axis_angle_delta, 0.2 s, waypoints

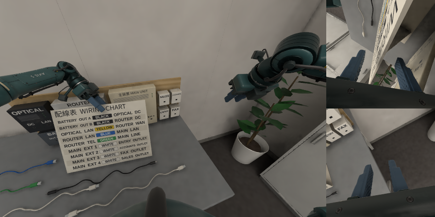R 465 -293 1111, 52 -1 -85, 0 -100 0, 30. L 537 252 1033, -26 -62 -74, 88 15 -44, 56. Base. Camera 115 -5 1332, 80 -4 -60, -5 -100 0

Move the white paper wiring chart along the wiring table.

right position: 0.1 0.0 -0.1; rotation: -0.31 0.95 -0.02 0.1
left position: 0.0 0.0 -0.8; rotation: 0.18 0.92 -0.34 0.7
base: 0.0 0.0 0.0
